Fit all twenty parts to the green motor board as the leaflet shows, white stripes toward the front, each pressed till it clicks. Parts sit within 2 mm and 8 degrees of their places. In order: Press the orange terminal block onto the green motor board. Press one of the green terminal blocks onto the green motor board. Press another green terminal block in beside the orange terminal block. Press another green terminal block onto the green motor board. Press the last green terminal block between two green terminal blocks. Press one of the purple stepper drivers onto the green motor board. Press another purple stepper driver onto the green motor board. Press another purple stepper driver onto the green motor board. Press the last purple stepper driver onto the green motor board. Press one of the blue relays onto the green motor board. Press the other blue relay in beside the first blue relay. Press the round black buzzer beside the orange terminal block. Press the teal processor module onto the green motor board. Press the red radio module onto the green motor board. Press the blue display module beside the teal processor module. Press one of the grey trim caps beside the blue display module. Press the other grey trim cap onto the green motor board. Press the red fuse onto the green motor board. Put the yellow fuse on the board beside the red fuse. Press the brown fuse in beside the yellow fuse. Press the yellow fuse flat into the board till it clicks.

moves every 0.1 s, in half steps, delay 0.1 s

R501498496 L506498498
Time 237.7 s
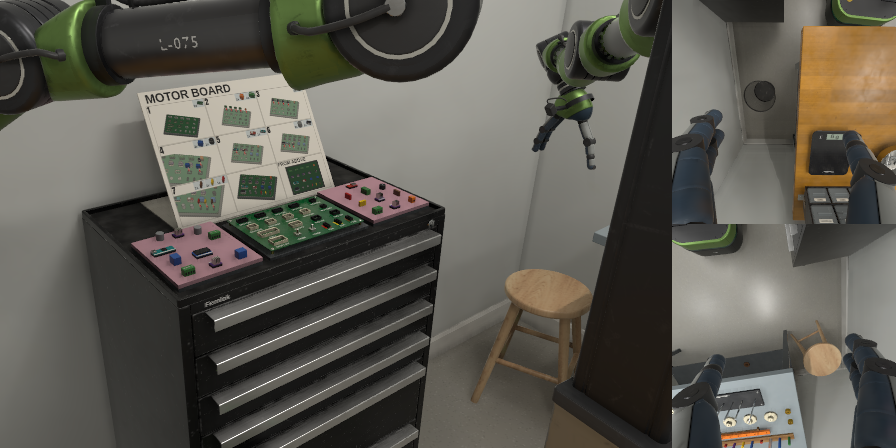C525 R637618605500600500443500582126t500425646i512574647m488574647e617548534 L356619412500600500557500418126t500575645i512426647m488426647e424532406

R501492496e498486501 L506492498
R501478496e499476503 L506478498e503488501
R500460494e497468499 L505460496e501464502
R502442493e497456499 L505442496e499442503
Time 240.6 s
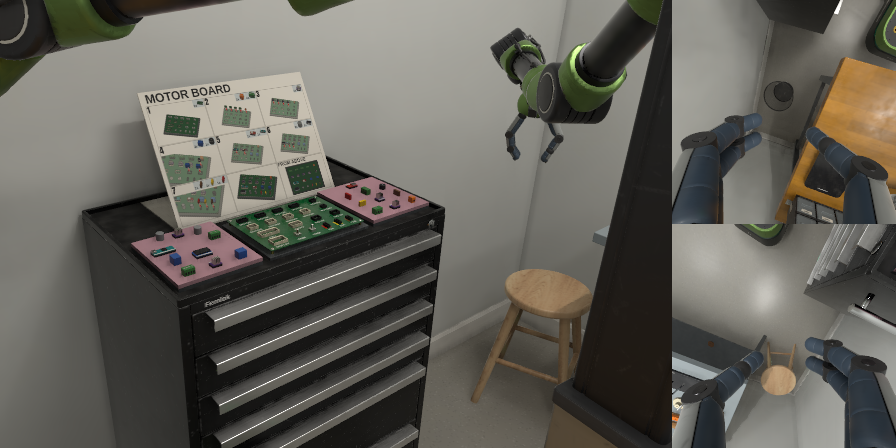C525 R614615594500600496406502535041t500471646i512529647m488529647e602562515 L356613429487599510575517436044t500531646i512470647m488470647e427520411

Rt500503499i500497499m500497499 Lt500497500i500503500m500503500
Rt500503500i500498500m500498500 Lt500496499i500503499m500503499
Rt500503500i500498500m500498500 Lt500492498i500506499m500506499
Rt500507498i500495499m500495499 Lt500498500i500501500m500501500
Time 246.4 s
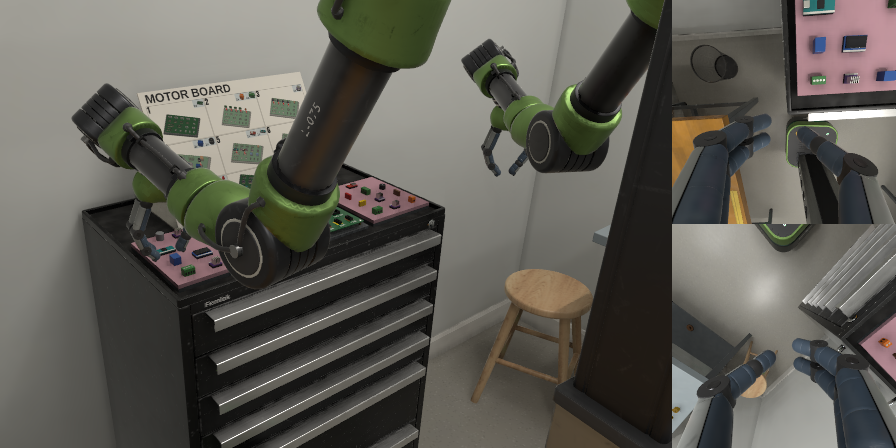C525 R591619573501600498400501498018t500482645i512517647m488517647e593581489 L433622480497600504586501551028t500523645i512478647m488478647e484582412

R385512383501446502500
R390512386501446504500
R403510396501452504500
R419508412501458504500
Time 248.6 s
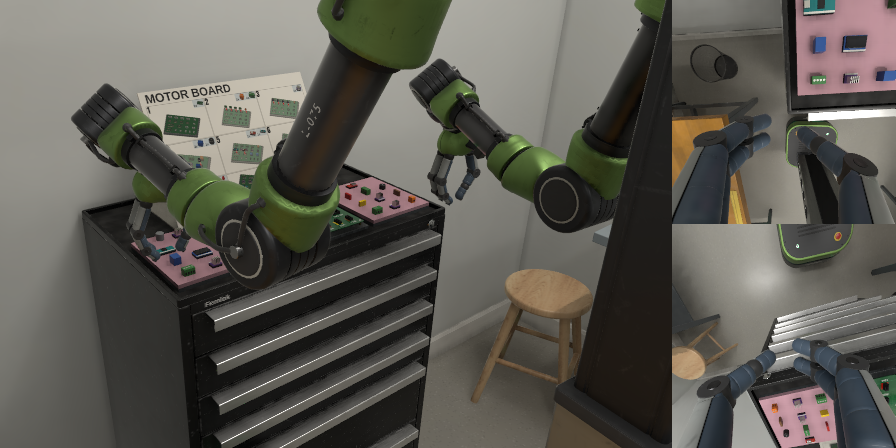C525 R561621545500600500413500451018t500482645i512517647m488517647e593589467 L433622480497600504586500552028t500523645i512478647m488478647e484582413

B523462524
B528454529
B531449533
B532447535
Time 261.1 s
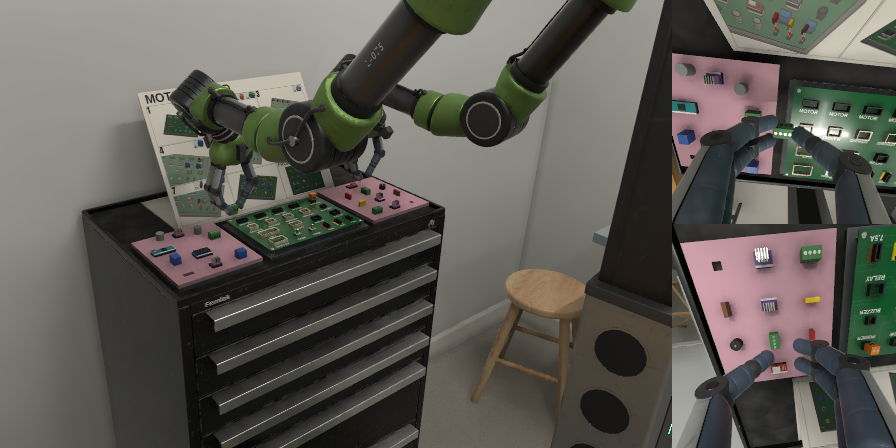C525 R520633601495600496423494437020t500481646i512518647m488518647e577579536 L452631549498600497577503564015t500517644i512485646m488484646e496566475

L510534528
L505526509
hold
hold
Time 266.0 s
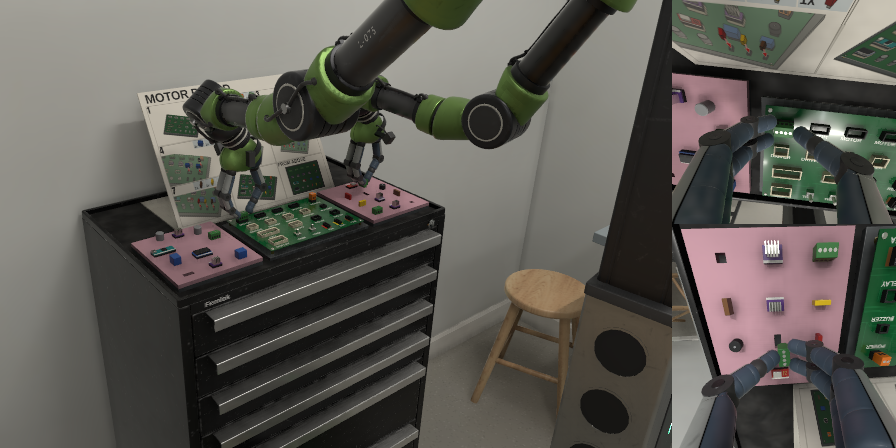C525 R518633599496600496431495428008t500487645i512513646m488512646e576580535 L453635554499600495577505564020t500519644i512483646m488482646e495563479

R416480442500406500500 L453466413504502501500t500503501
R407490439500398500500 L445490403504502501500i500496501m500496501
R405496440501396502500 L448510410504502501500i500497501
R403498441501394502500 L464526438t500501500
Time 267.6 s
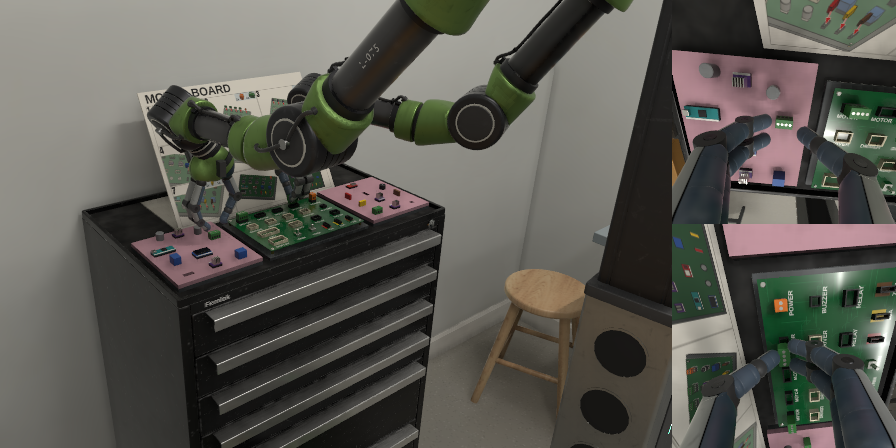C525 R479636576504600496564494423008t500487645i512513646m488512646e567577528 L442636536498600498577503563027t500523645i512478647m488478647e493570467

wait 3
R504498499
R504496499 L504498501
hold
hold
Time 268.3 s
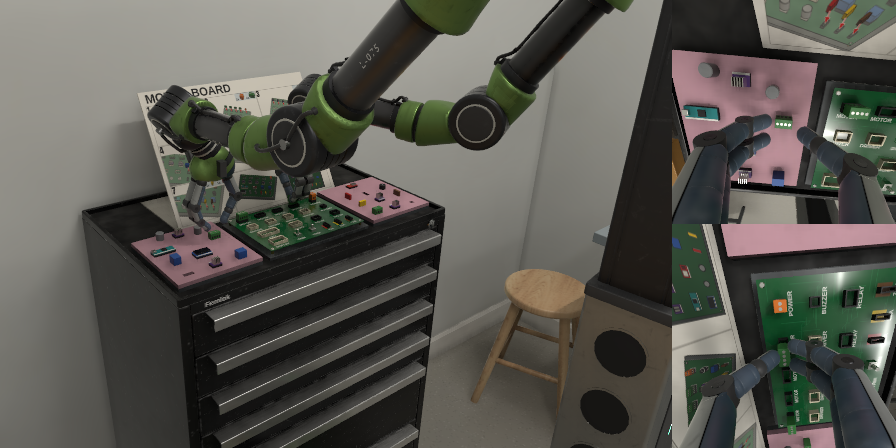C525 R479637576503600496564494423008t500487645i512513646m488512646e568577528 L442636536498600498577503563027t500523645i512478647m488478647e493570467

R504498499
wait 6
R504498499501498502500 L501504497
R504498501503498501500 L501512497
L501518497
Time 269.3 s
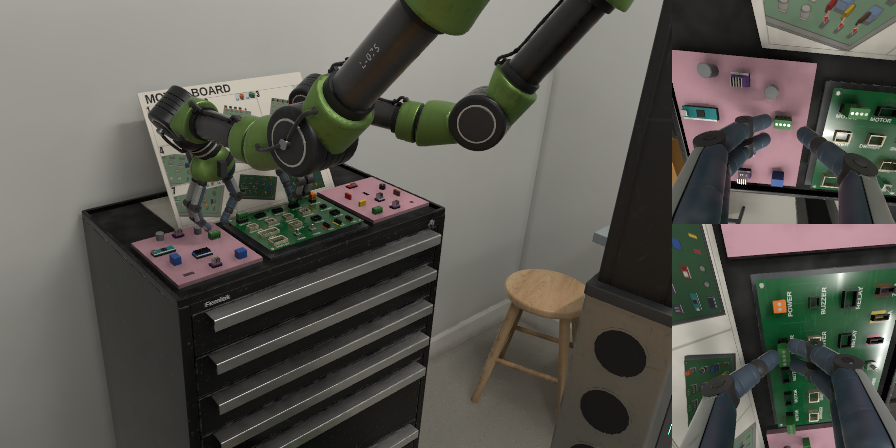C525 R480636576503600496564495424008t500487645i512513646m488512646e568577528 L442636536498600498577503563027t500523645i512478647m488478647e493570467

R504500499 L504522499
R504502499 L504520499
R502506499 L504518499t500497500i500504500m500505500
R502508499 L502514499t500496500i500505500
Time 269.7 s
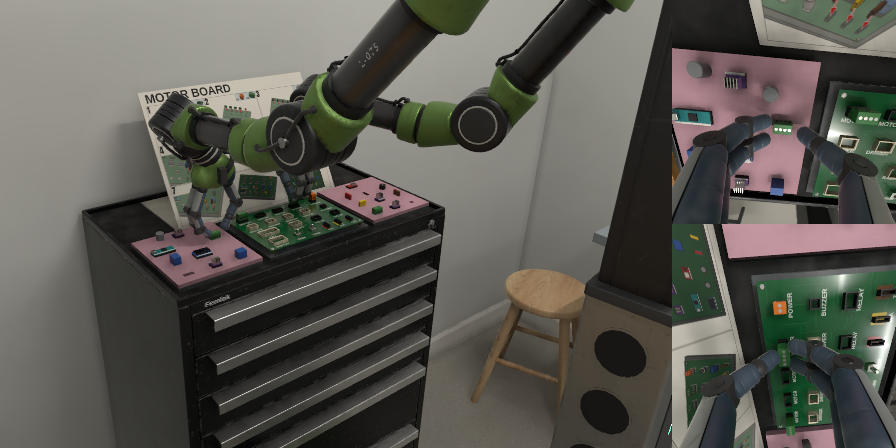C525 R480637576503600497565496424008t500487645i512513646m488512646e568578527 L443640536498600498577503563026t500522645i512479647m488479647e493569468

R502510499 L502510499t500496500i500505500m500506500
R502512499 Lt500496500i500505500m500505500
R502514499 Lt500496500i500504500
Lt500499500i500501499m500502499
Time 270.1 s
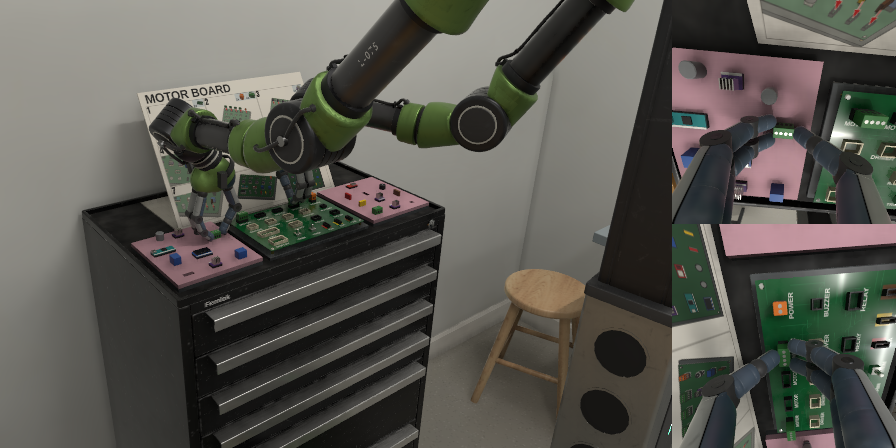C525 R480639576503600497565496424008t500487645i512513646m488512646e568578527 L442641536498600498577503563017t500518645i512484647m488484647e493569468

Lt500496498i500504498m500505498
Lt500492497i500507497m500508497
Lt500492497
Lt500492497
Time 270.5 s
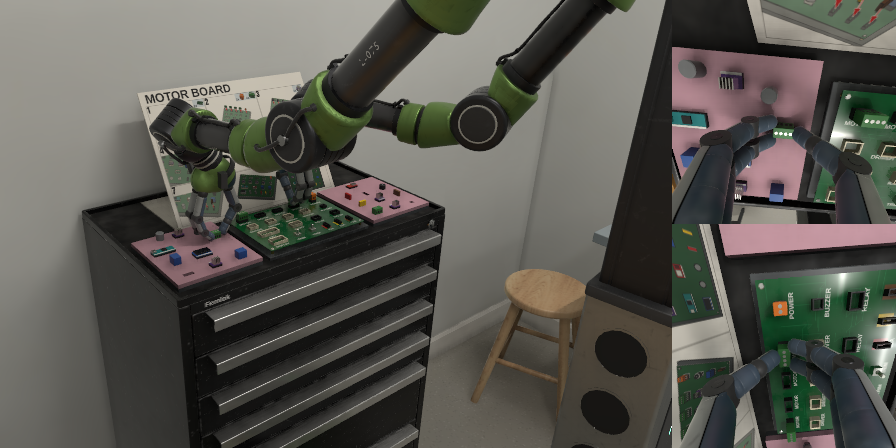C525 R480639576503600497565496424008t500488645i512513646m488513646e568578528 L443641536498600498577503563015t500517645i512484646m488485647e492569468

hold
hold
R502502499t500504499i500496499m500496499 L502488499
R502498499t500501500i500499500m500499500 L502478499
R502490499t500498500i500501500m500501500 L506458506
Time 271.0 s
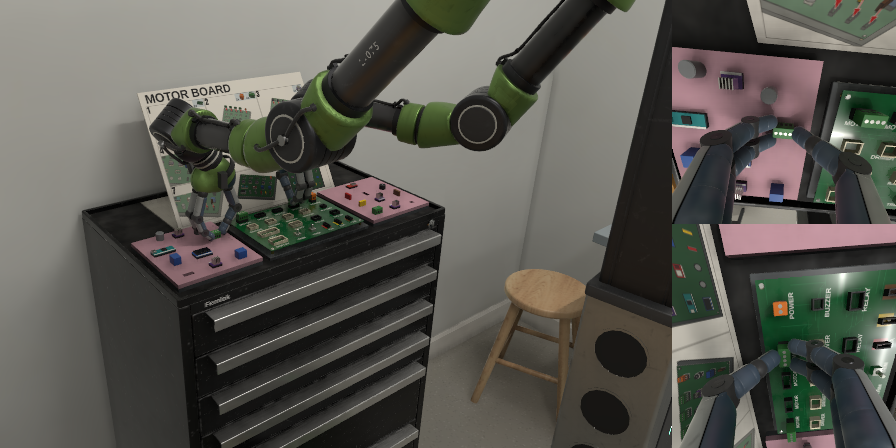C525 R480639576503600497565496424009t500487645i512513646m488513646e568578528 L443641536498600498577503563015t500517645i512484646m488485647e493569468

R504480499t500497500i500503500m500503500 L515442518
R514462497 L539438544
R530450496t500501500i500499500m500499500 L561446572
R566452496t500497500i500502500m500502500 L582466596500498500500
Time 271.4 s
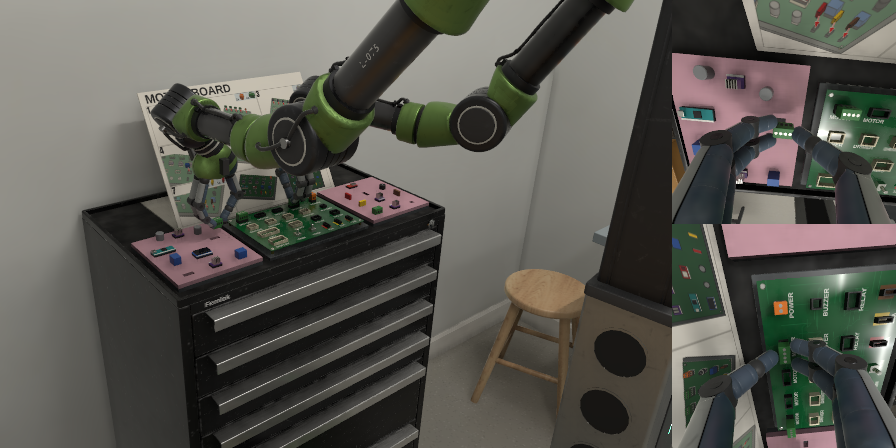C525 R480636576503600497565496424014t500485645i512516646m488515646e569578527 L444634539498600498577503563015t500517645i512484646m488485647e494569468

R604462494498502501500t500496500m500503500 L591484610
R639476492i500503500 L587506603
R662488490 L571520583
R667496488499502498500 L546532554t500492497i500507498m500509497
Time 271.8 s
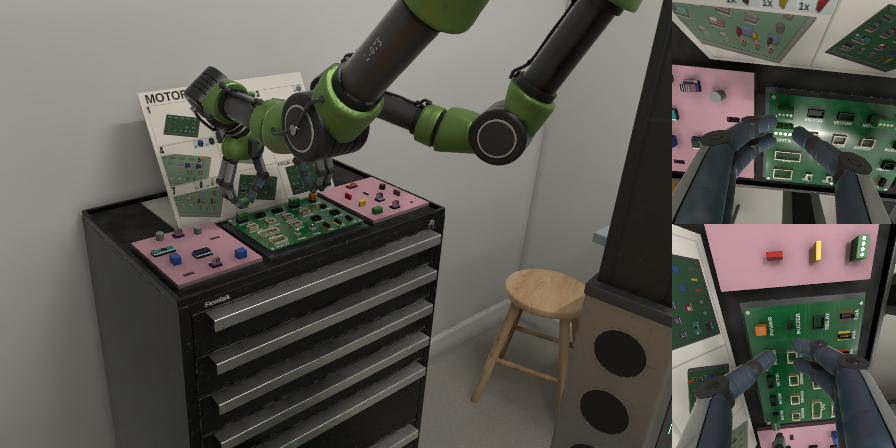C525 R493630575502600497564496423019t500482645i512517646m488518646e580584524 L457631555498600498577503564015t500517645i512484646m488485647e498567476

R661502488 L524534528t500491497i500508498
R634510489 L510526509
R605520491
R565528492
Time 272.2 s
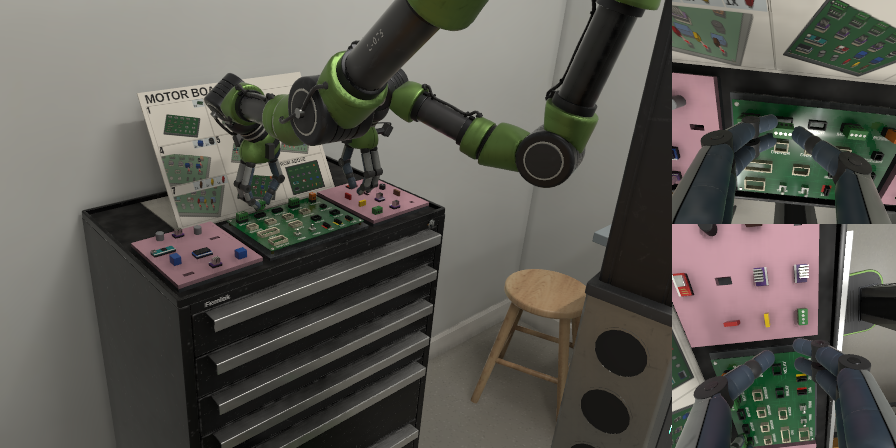C525 R520630573502600496564496423020t500481645i512518647m488518646e602591514 L463636562498600498577503564015t500517645i512485646m488485647e499563482

R537532496
R516524497499500498500
hold
hold
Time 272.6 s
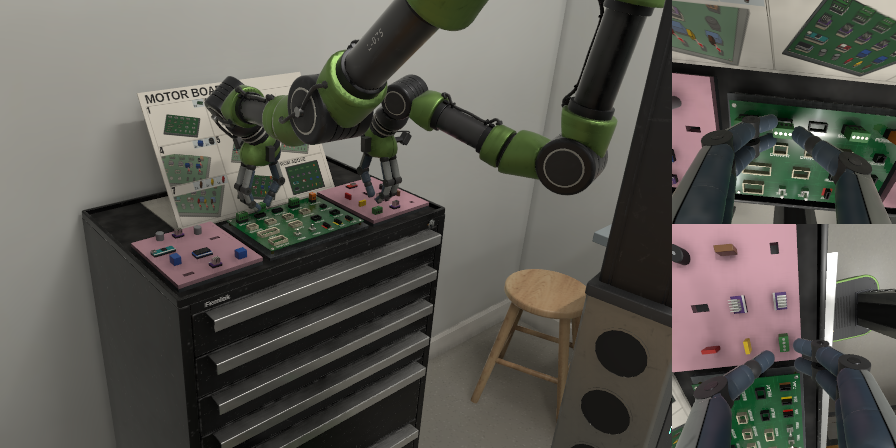C525 R526635573503600496564495423020t500481645i512518647m488518646e606591512 L463637562498600498577503564015t500517645i512485646m488485647e499563482

hold
R501500497
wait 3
L501498496
R499498498
hold
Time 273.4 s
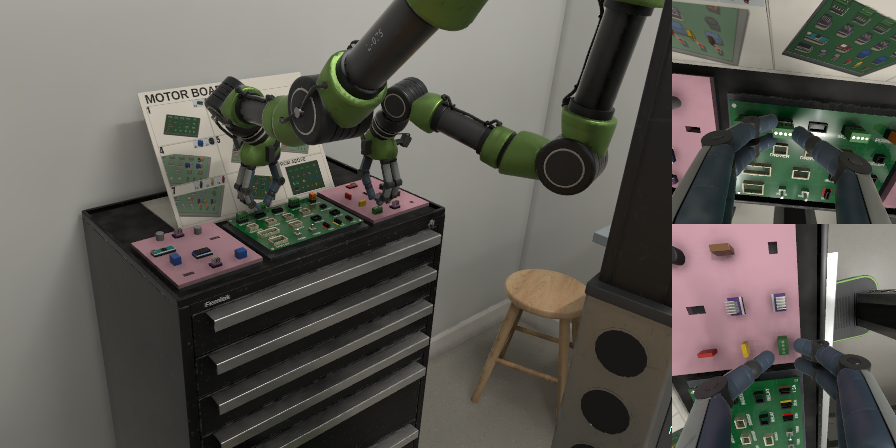C525 R526635573503600496563495423020t500481645i512518647m488518646e606591512 L462637562498600498577503564015t500517645i512485646m488485647e499563481

hold
hold
L501498497
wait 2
R502506499 L501500497496502501500
R504514499 L502500499494504502500
R504522499 L502502499
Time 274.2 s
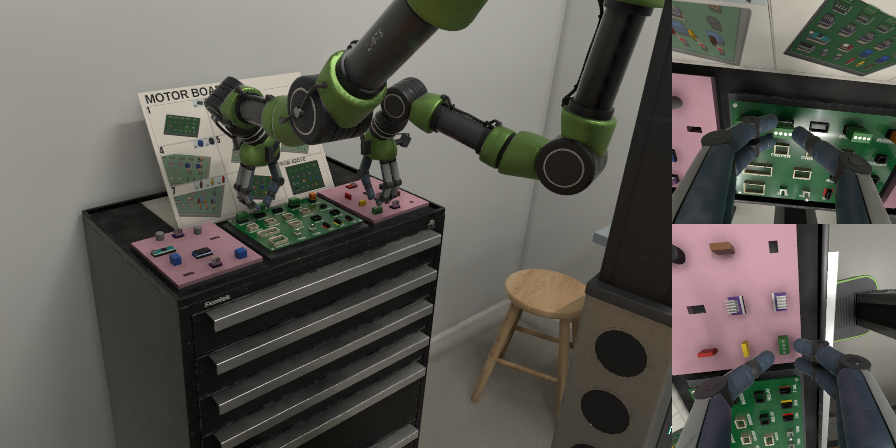C525 R526636573503600496563495423020t500481645i512518647m488518646e605591512 L462637561498600497577503564015t500517645i512485646m488485647e499563482

R504524499 L502504499496502501500
R501522497 L503508497
R501520497t500503500i500496500m500496500 L501510497
R501514497i500495500m500495500 L501512497
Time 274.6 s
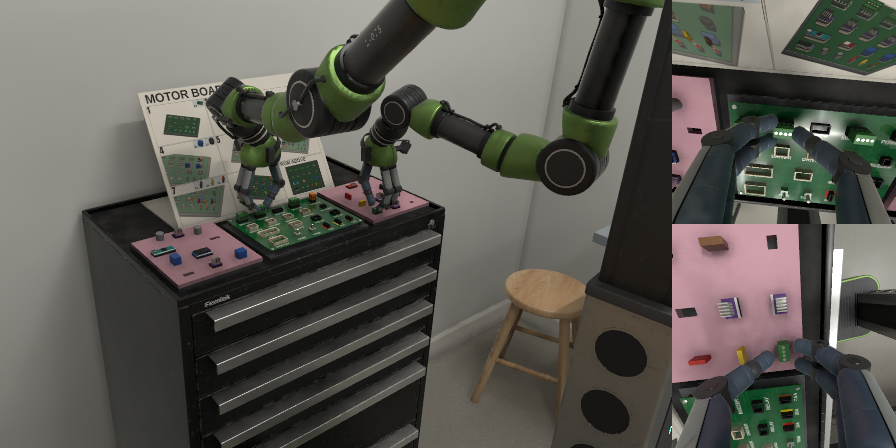C525 R526640573504600496563495423019t500481645i512518647m488518646e606591512 L462638562497600495578505562015t500517645i512485646m488485647e498561484

R501510497t500504501i500495500 L501516497
Rt500504501i500495500m500495500
Rt500504500i500495500m500495500
Rt500502499i500499499m500499499
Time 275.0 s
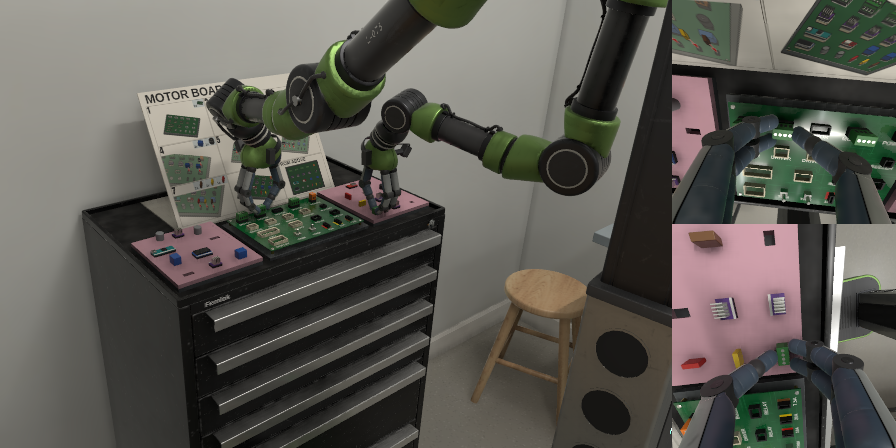C525 R527641572503600496563495423011t500485646i512513647m488513647e606591512 L463638562497600495578505563014t500516644i512485646m488485646e498559484

Rt500505497i500497498m500497498 L499506498
Rt500509496i500493497m500494497
Rt500510496i500492497m500492497
hold
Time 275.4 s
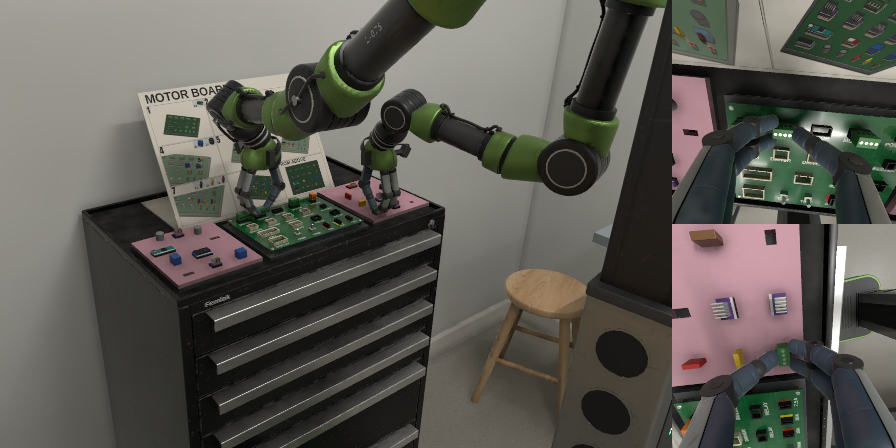C525 R526641573503600496563495423009t500487645i512512646m488513646e606591512 L463639562497600495578505562014t500516644i512486646m488485646e498559485

hold
R500490500 L501502497t500496499i500503499m500505499
R498480501 L501496497t500501500i500501500m500501500
R493462498 L501488497t500502500i500498500m500499500
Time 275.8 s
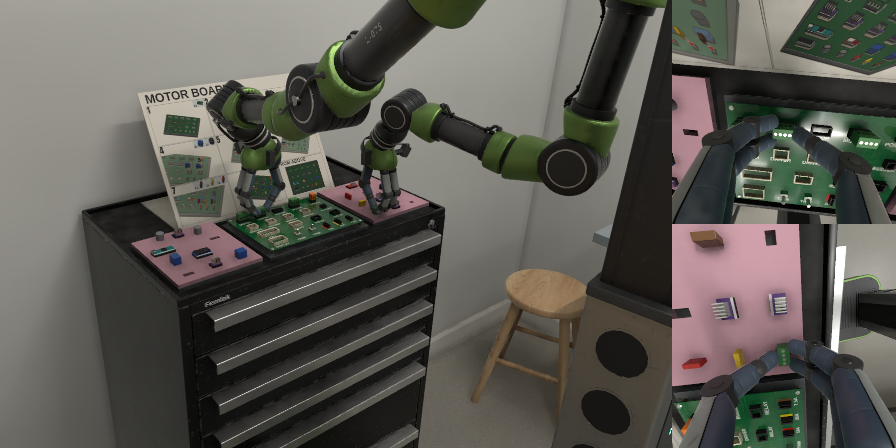C525 R526641573503600496563495423008t500487645i512512646m488512646e606591512 L463639562497600495578505563015t500517644i512485646m488485647e498559484

R482448498 L499478496t500503500i500497500m500497500
R453442493 L490460491500496500500
R420446490 L479446482501492502500i500502499m500503499
R383460486 L450450460499480503500t500496500i500504499m500505499
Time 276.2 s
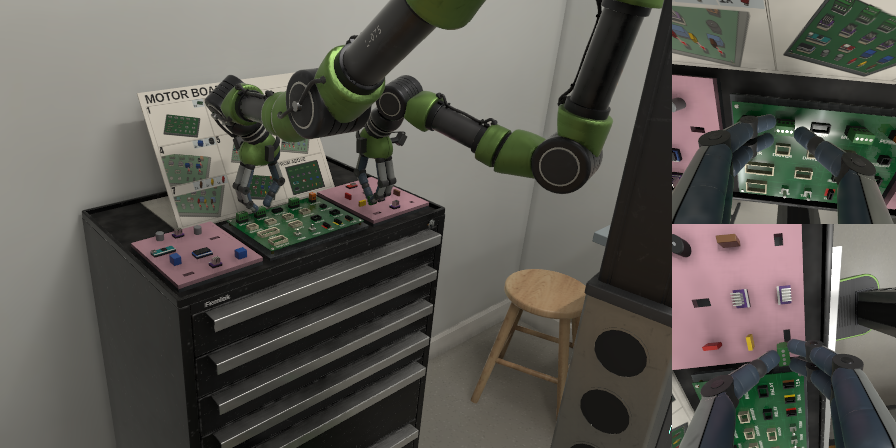C525 R522633573503600496563495423008t500487645i512512646m488512646e604591513 L462636561497600495577505563020t500520644i512483647m488482647e498561483

R355476485 L422462440498470505500t500492498i500507498m500508498
R337488482 L393476423496460506500t500501501i500499500m500499500
R331494483 L376490412496454506500t500502501i500497501
R337498481 L371496409496452506500
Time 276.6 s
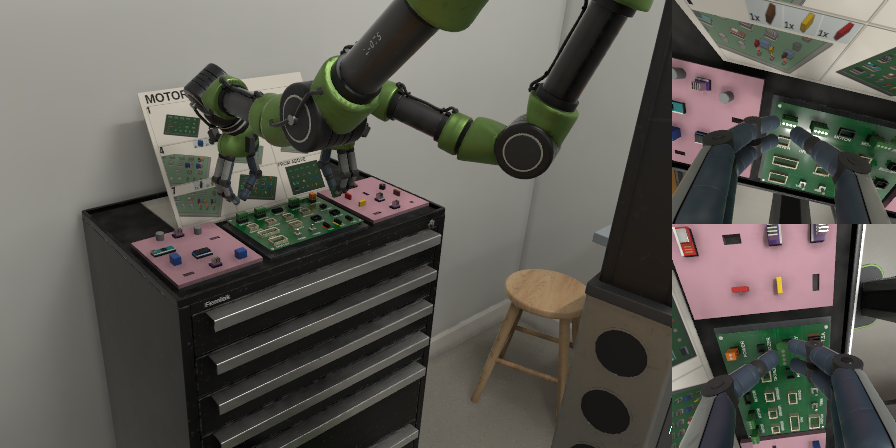C525 R496630571504600496563494423008t500487645i512512646m488512646e582585522 L447630551495600493564508577015t500518645i512485646m488485646e495565476

R350502482 L378502411496454506500
R376512484 L400506425496462506500
R405524489 L422514440496470506500
R442532493 L453522463
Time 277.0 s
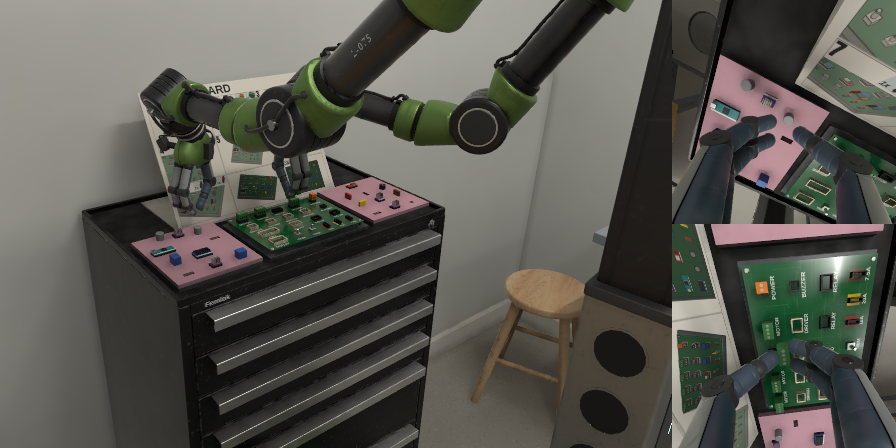C525 R474632569504600496563494423008t500487645i512512646m488512646e565576526 L429631539495599490545512589017t500518645i512484646m488484646e488564471

R473534497 L478528480
R494524500 L495522491498496501500
hold
hold
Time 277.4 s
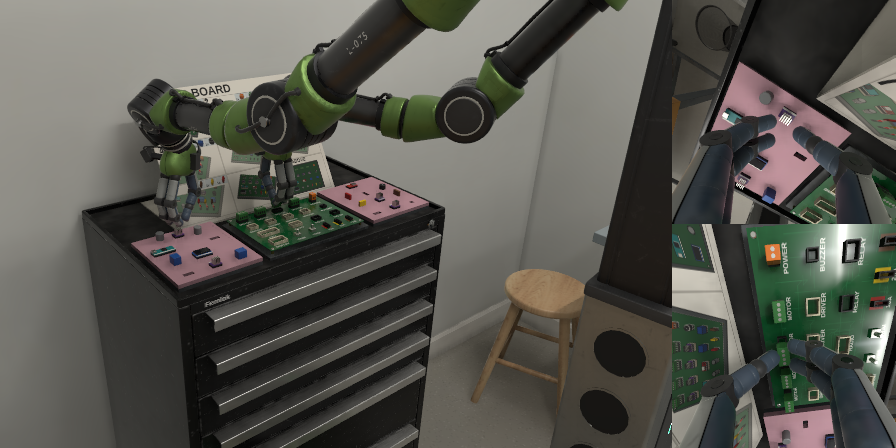C525 R471636568504600496563494423008t500487645i512512646m488512646e561574526 L425635536495599488541513590017t500518645i512484646m488484646e486563471

L504500499
R504500499
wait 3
L504496501
R504498501
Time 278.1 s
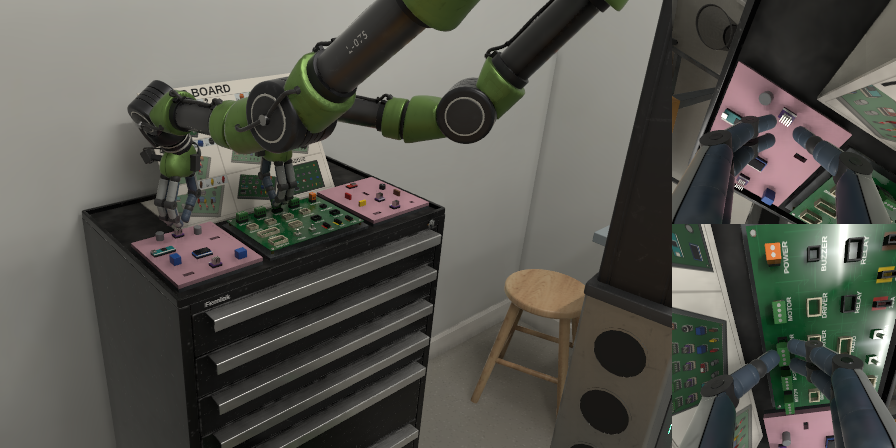C525 R471636568504600496563495423008t500487645i512512646m488512646e561574526 L425635536495599488541513590017t500518645i512484646m488484646e486562471

L504496501
Rt500508497i500492497m500492497
hold
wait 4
R504500499498502501500 L504506499
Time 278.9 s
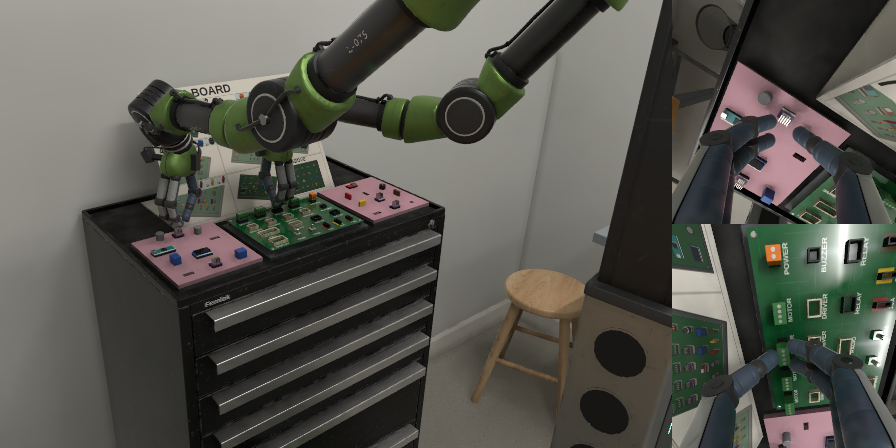C525 R471636568504600496563495423008t500487645i512512646m488512646e561574526 L426635537495599488541513590017t500518645i512484646m488484646e486562471

R504500499497504499500 L504512499
R504504501 L504520499
R503504501 L503522497
R502508499498502501500 L503522497
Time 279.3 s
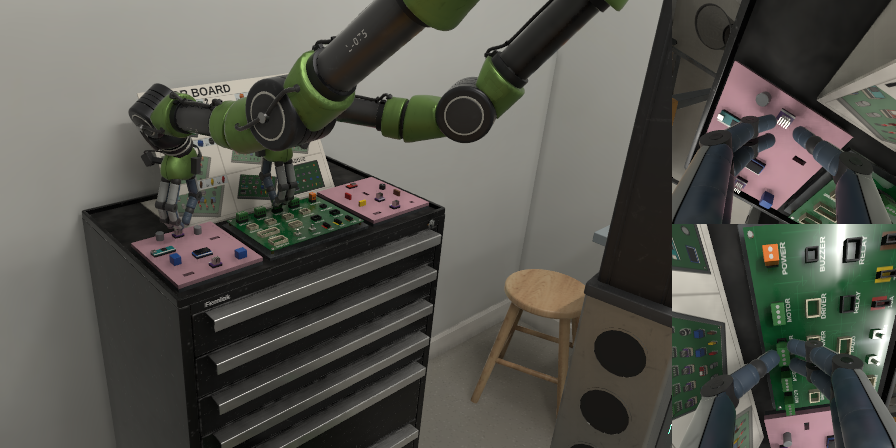C525 R471637568504600495562493422008t500487645i512512646m488512646e561573526 L426638537495599488541513590017t500518645i512484646m488484646e485561472

R502510499 L503518497t500497500i500504500m500503500
R504512499 L504512499t500496500i500505500m500504500
R504516499 L504508499m500504500
Lt500496500i500505500m500504500
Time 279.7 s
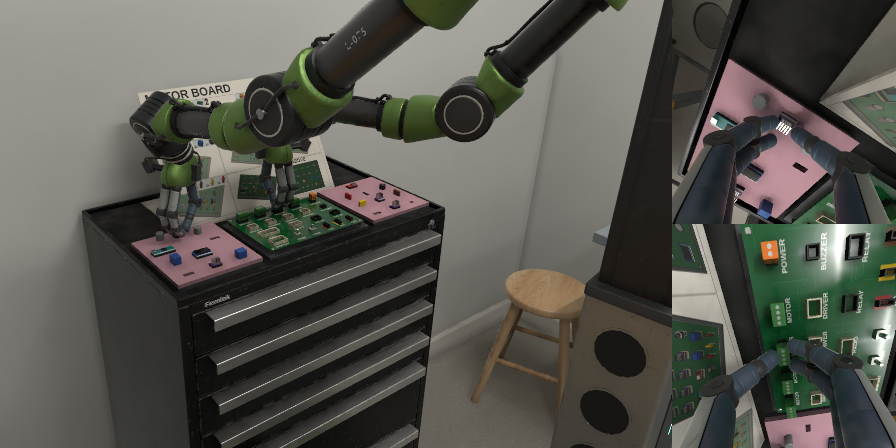C525 R471639568504600494562493422008t500487645i512512646m488512646e561573527 L426640536495599488541513590012t500515645i512487647m488486646e485560472

Lt500496500i500505500m500504500
Lt500496500i500500499m500504500
Lt500501500i500500499m500504500
Lm500505500
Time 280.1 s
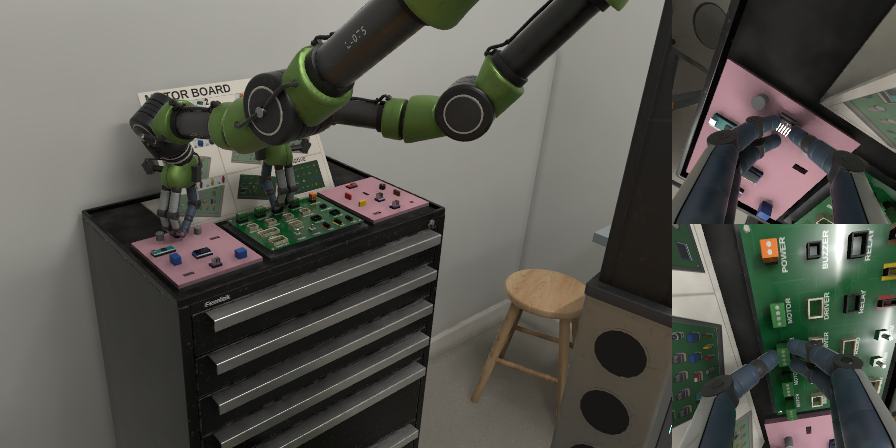C525 R471639568503600494562493422008t500487644i512512646m488512646e561573527 L426641536495599488541513590006t500513646i512487647m488491646e485560472

Lm500505500
Lt500496499i500503499m500501499
Lt500491497i500506498m500503498
Rt500505498i500494498m500494498 Lt500488496i500509497m500504497
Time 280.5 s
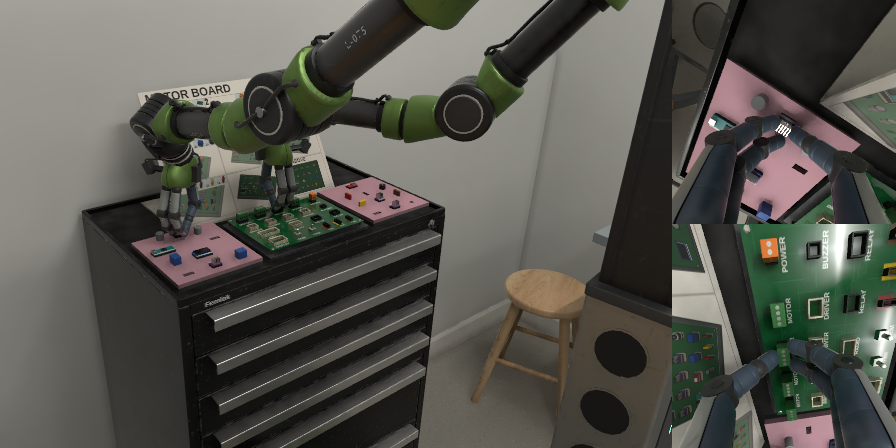C525 R471639568503600494562493422008t500487644i512512646m488512646e560573527 L426641536495599488541513590004t500513645i512487646m488495646e484560472

R504502499t500502499i500498499m500498499 L502490499t500490496
R504498499t500499500i500501500m500501500 L502478499500502500500t500492497i500511496m500503499
R504490499t500498500i500502500m500502500 L504460501500508500500i500512495
R504478499t500498500i500502500m500502500 L507444502499518498500
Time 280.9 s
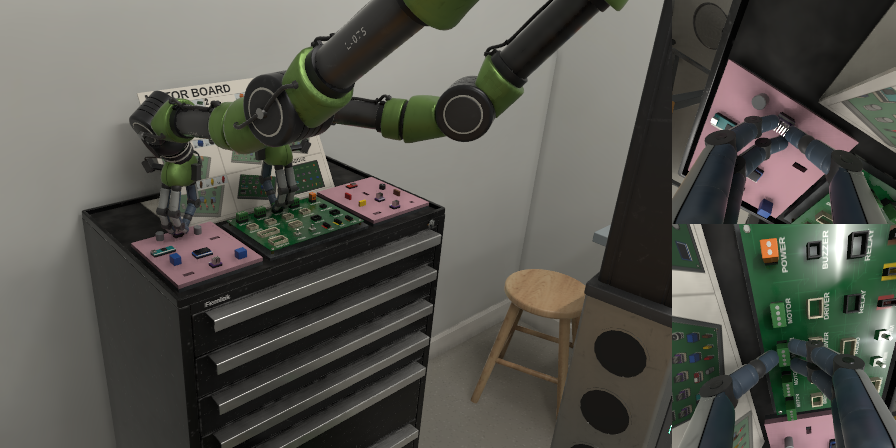C525 R471639568504600494562493422011t500485645i512514646m488514646e561573527 L425639536495599488542513590000t500510644i512486647m488498644e485561472

R506462500501508502500 L518440504499540498500
R511450500501520504500 L528448507499566496500
R521452505502544506500t500499500i500502500m500501500 L539464508499590496500
R531460510500566506500t500498501m500502501 L544478510499608496500
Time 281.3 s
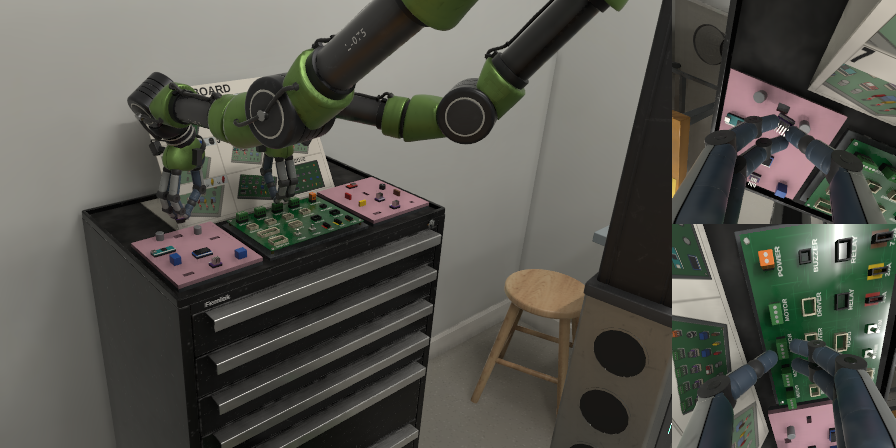C525 R472634568502600494557494418014t500484644i512515646m488515646e562574526 L428631537493599489561513578000t500510644i512487647m488499644e486561472

R541474515500590511500i500502501 L547490513499618496500
R546486518498606513500 L548496515501624496500
R551494518498616518500t500499500 L546496516502626495500
R553496518496620520500 L546496516502626495500
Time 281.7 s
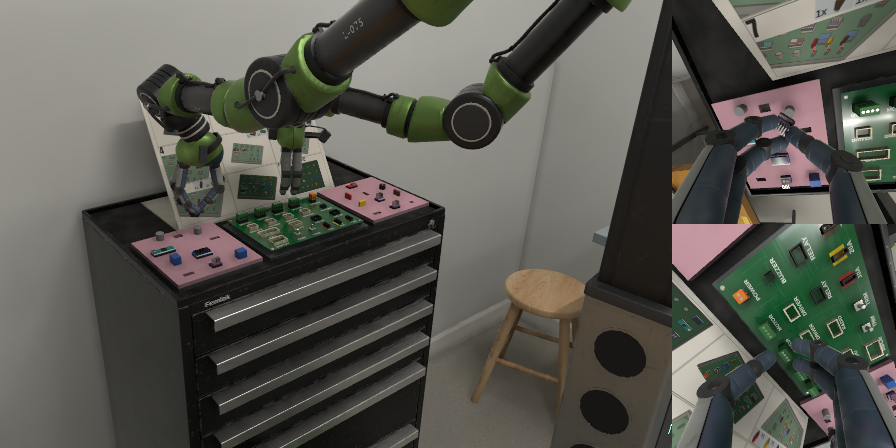C525 R477630571493600494513495401017t500482645i512517647m488517647e564576525 L434630540489599495596512526000t500510644i512487647m488499644e484556478

R553498518496622525500 L546496516502626495500
R553498518495622527500 L544496517502626495500
R553498518492622530500 L545496518502628495500
R552500516488622534500 L545496518503628497500
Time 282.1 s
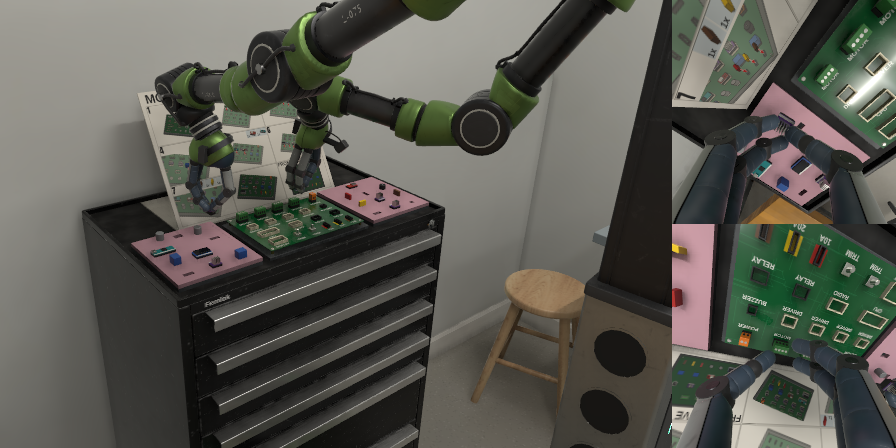C525 R486630574476597502444488418018t500482645i512517647m488517647e570579525 L441630544491599505587510452000t500510644i512487647m488499644e485546487

R552500516485620537500 L545496518503626497500
R552500516482620540500 L544498517503626497500
R552500516480618541500 L545498514501624497500
R552500516476618540500 L548498511501622497500i500513494
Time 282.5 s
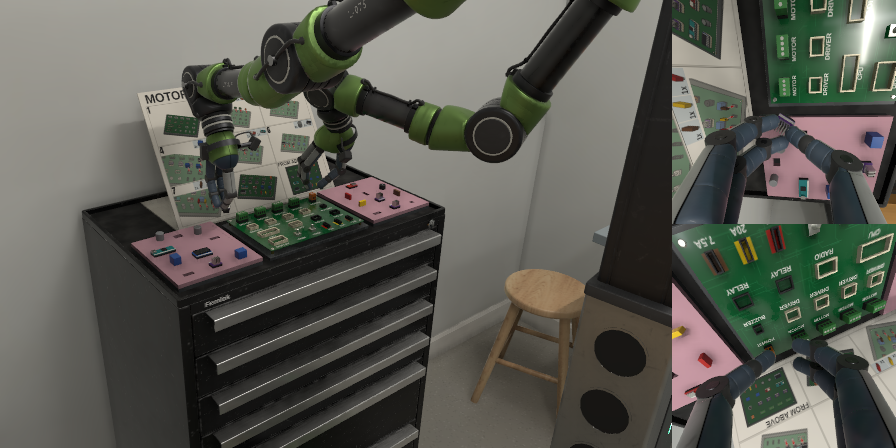C525 R493630577461591516411466470018t500482645i512517647m488517647e577583524 L447630547498599511537511408000t500510644i512487647m488499644e491548490

R550500516471616540500 L553500505502616499500
R548500517467616539500 L552502499503608501500
R550500516464614536500 L548510492503590503500
R550500516461614533500 L542516487502570506500
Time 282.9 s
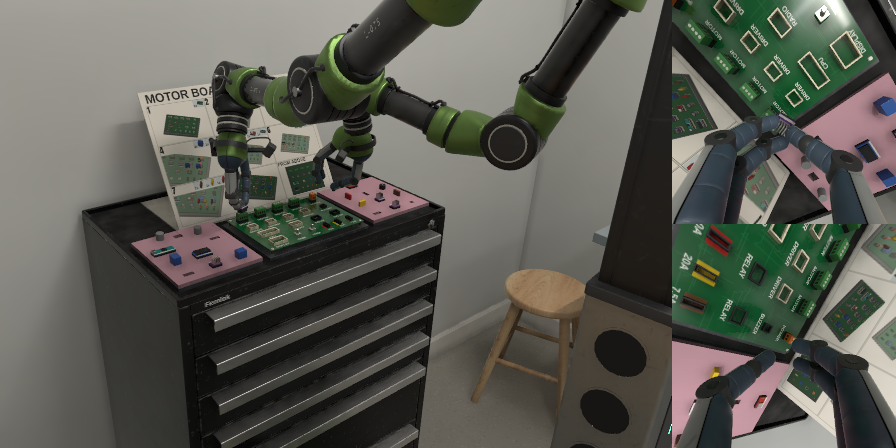C525 R500630580455585529421448533018t500482645i512517647m488517647e585586524 L455631548505599511478512403000t500510644i512487647m488499644e501560486

R550498515458614525500 L530526488502546506500
R550498515454614520500 L518530492
R548498515452616515500 L507524495503510501500
R548498515453616510500
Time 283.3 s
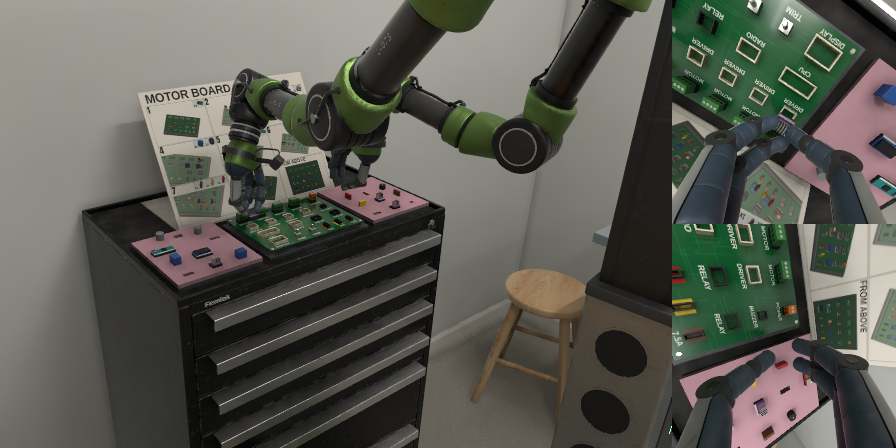C525 R507629582462586534458451577018t500482645i512517647m488517647e589587525 L458635547505599511460512409000t500510644i512487647m488499644e505566482

R548498515453616506500 L501506497
R548496515454618501500
R550496516457618498500
R548496517460620495500
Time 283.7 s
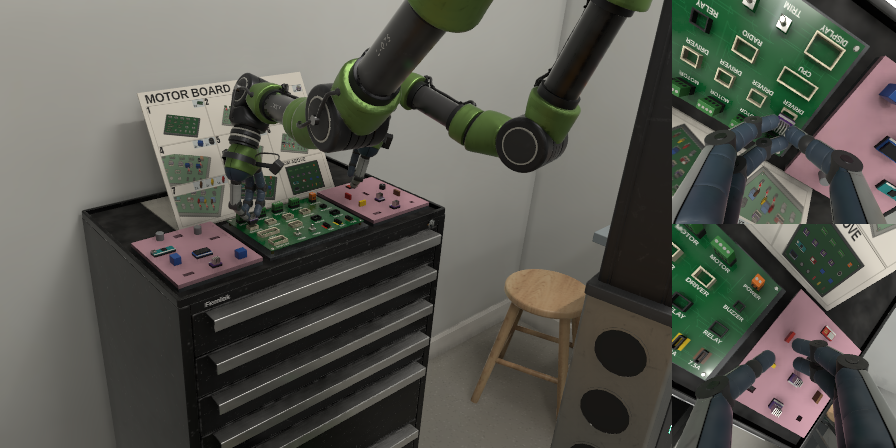C525 R516630585483594529525476594018t500482645i512517647m488517647e592587527 L458636547505599512459513410000t500510644i512487647m488499644e505566482

R548498517464620493500
R546498516467620490500
R544500517473616490500
R541502515477608489500 Lt500494498i500514494
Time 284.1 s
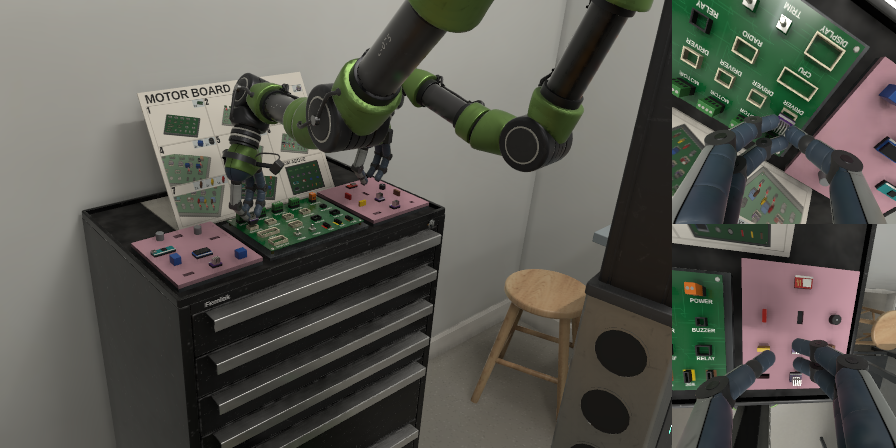C525 R523630588500599517572488569018t500482645i512517647m488517647e593587528 L458636547505599512459513410000t500510644i512487647m488499644e505566482

R534510512483590489500
R526516508489570491500
R516524503494544494500
R509528501
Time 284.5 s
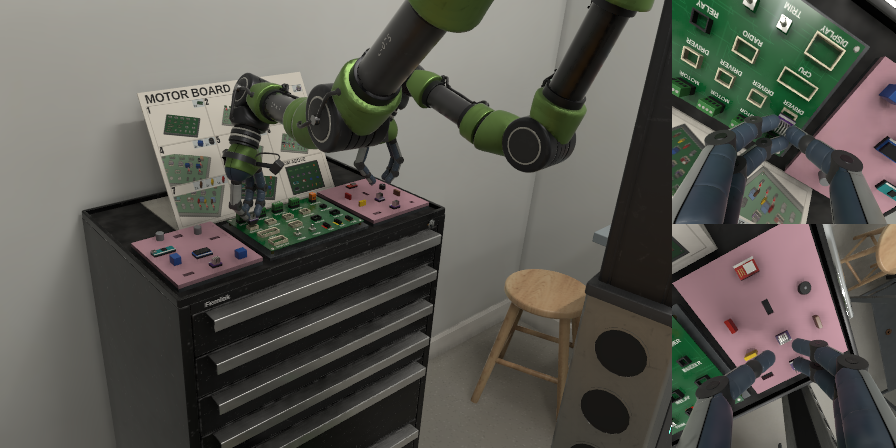C525 R528631590511599504595488529018t500482645i512517647m488517647e595588528 L458636547505599512459513410000t500510645i512487647m488499644e505566482

R504522499
hold
hold
hold
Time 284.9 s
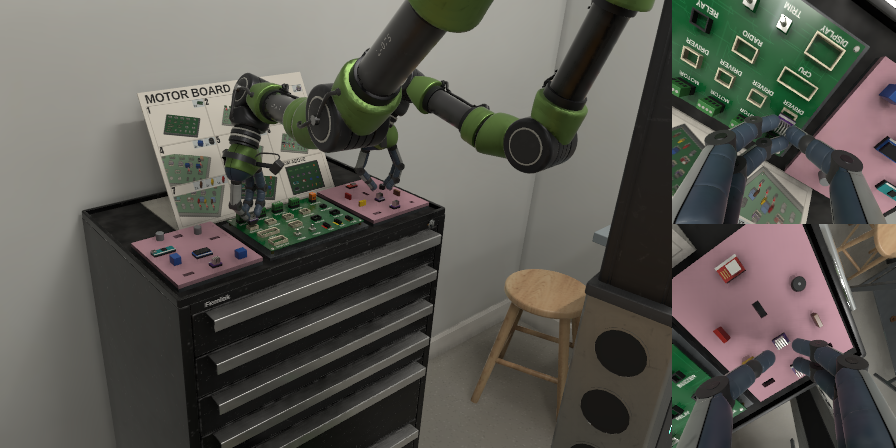C525 R529635590512599503597487523018t500482645i512517647m488517647e595588527 L458636547505599512459513410000t500510645i512487647m488499644e505566482

R501500497
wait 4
R499498496 L499498496
hold
hold
hold
